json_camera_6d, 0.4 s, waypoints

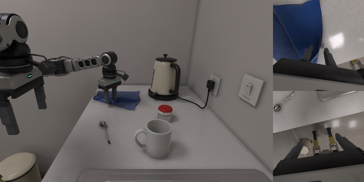R -278 64 403, -2 93 37, 2 37 -93, 110. L -130 46 787, -2 93 37, -60 29 -75, 38. Camera 1275, 2 -93 -37
{"right": {"position": [-0.278, 0.064, 0.403], "rotation": [1.000, 0.012, 0.027, 0.021, 0.369, -0.929], "gripper": 0.110}, "left": {"position": [-0.130, 0.046, 0.787], "rotation": [0.802, 0.237, -0.548, -0.597, 0.286, -0.750], "gripper": 0.038}}

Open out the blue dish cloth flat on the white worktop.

{"right": {"position": [-0.278, 0.064, 0.404], "rotation": [1.000, 0.012, 0.027, 0.021, 0.369, -0.929], "gripper": 0.110}, "left": {"position": [-0.130, 0.053, 0.789], "rotation": [0.801, 0.238, -0.549, -0.598, 0.286, -0.749], "gripper": 0.038}}
